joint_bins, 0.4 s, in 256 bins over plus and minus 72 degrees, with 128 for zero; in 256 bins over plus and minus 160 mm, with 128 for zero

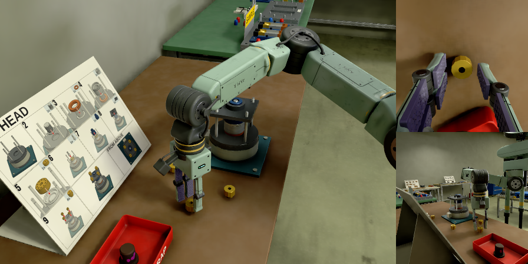R joints 42 104 -89 110 -77 86 13, 679 115 39, 0 0 -100, -82 57 0, 39. Torso joints 618. Base. Camera 451 714 643, 28 -79 -55, -95 -32 -1

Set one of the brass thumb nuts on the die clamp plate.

128 127 127 128 127 127 128 82 128 128 128 128
